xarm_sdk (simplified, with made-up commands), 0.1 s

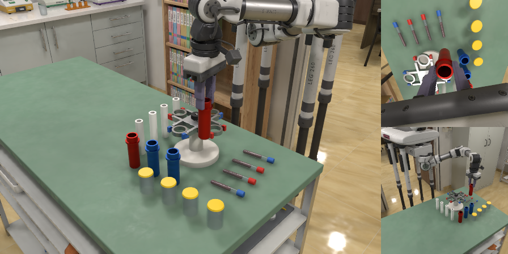R 754 87 238, -1 0 -100, 100 0 -1, 31. Base. Camera 1400 506 608, -71 -51 -50, -58 81 0
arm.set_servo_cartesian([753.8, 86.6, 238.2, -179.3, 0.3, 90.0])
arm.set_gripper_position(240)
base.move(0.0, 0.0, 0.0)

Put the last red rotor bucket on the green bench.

arm.set_servo_cartesian([795.4, 95.7, 198.2, -180.0, 0.0, 90.0])
arm.set_gripper_position(194)
base.move(-0.2, 0.1, 0.0)
